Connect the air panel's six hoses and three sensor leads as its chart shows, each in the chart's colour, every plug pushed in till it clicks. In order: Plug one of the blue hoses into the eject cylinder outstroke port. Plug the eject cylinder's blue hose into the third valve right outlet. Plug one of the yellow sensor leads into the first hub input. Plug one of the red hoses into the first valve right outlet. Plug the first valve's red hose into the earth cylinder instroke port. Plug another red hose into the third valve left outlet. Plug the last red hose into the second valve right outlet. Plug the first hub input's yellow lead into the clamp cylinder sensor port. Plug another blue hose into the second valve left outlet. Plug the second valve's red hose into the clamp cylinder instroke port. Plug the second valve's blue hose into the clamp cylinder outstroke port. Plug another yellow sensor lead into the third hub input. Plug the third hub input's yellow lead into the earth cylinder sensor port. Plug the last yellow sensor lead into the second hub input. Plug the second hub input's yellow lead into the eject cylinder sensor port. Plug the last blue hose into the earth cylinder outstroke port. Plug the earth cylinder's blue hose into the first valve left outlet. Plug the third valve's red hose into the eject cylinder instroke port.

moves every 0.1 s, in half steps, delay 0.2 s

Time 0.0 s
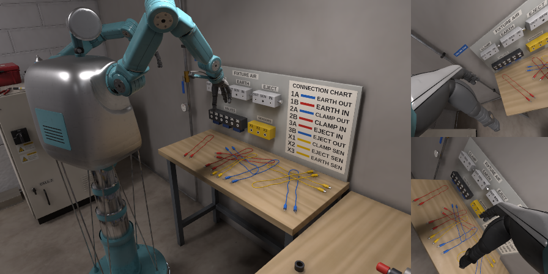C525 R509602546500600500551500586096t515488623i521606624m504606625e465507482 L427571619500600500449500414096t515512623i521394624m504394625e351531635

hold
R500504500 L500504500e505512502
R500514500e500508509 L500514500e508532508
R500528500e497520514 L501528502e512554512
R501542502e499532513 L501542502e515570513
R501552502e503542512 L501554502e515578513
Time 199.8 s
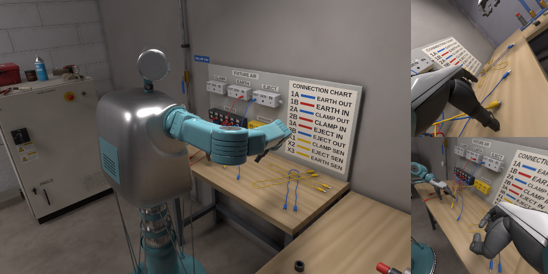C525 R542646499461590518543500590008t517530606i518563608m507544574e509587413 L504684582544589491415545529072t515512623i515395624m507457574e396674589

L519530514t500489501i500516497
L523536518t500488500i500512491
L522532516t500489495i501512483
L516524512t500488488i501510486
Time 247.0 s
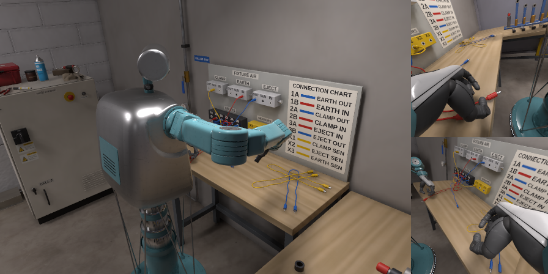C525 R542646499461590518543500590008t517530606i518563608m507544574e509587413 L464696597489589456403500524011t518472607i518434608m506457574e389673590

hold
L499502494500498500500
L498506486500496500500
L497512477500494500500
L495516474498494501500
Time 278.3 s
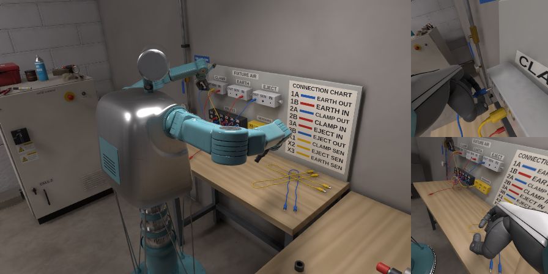C525 R542646499461590518543500590008t517530606i518563608m507544574e509587413 L491627694538590522568490427001t518465606i519444608m507454562e422595645

L506496504
hold
hold
hold
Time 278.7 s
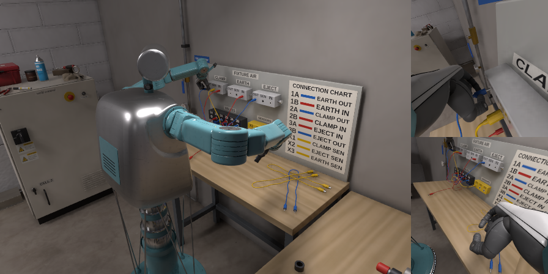C525 R542646499461590518543500590008t517530606i518563608m507544574e509587413 L492626694537590522568490427001t517465606i519444608m507454562e423594644

Lt502486493i503515490m500501501
L504500500t503478486i505521483
Li505522483
Lt504477486i505523483
L507498501
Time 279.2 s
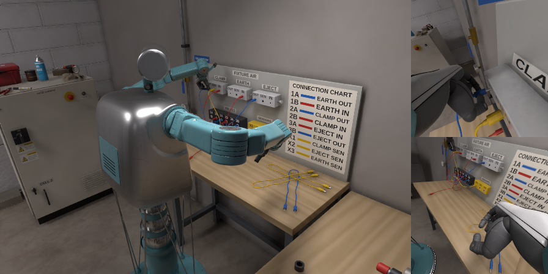C525 R542646499461590518543500590008t517530606i518563608m507544574e509587413 L492626694537590522568490427000t517464605i519444607m507455563e423595644

L511498504m500499499
L516498506
L518500507
L518498505
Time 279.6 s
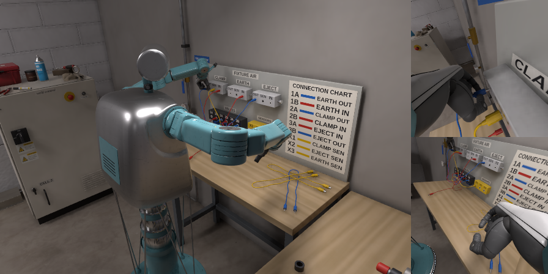C525 R542646499461590518543500590008t517530606i518563608m507544574e509587413 L493626695537590522568490427000t517464605i519444608m507455563e425594644

L518498507
L521500508
L523500507
L522500506
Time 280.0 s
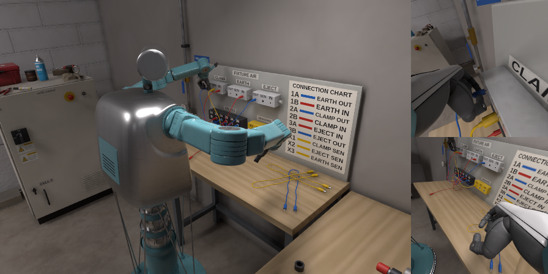C525 R541646499462590518543500590008t517530606i518563608m507544574e509587413 L494626696537590523568490428000t514464605i519444608m507454562e426594643

hold
hold
hold
hold
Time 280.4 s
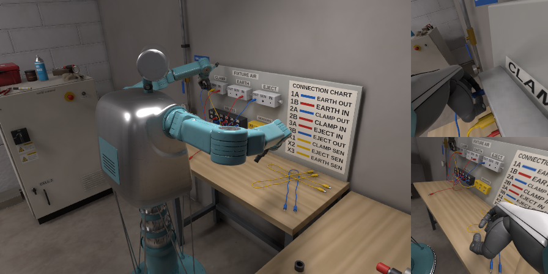C525 R541646499462590518543500590008t517530606i518563608m507544574e509587413 L495626697537590523569490428000t514464605i519444608m507454562e428594642

L510500502
L504500500
L500500500
L497498499
L497498499
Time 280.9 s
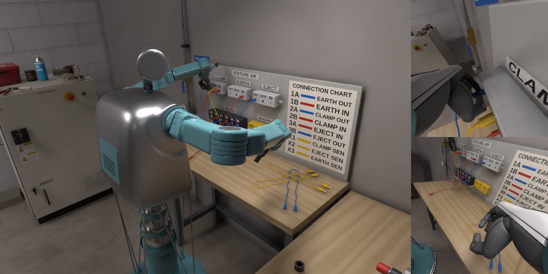C525 R542646499461590518543500590008t517530606i518563608m507544574e509587413 L495626696538590523568490427000t515464605i519444608m507454562e426594643

Lt505477485
hold
hold
L500500500t503488493i503513492
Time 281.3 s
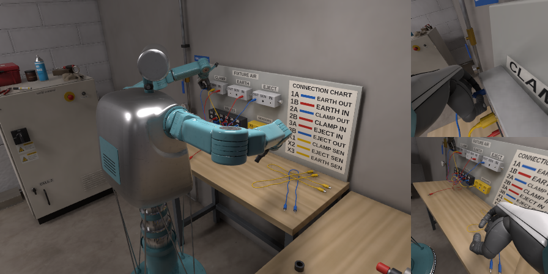C525 R542646499461590518543500590008t517530606i518563608m507544574e509587413 L494626696538590522568490427000t515464605i519444608m507454562e426594643

L503500501t501500500i500501500
Lt500501500i500499500
Lt500502500
Lt500502500i500499499
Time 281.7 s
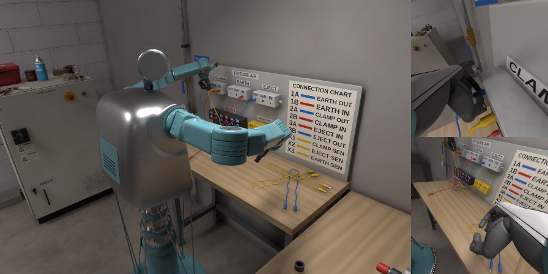C525 R542646499461590518543500590008t517530606i518563608m507544574e509587413 L494626696538590522568490427002t515465606i518442609m507454562e426594643

Lt501503500i500499499
Lt501505500i499494499m500501504
Lt502505500m500501506
L499498498t502502501i500497500
L497494497t502499500m499500506
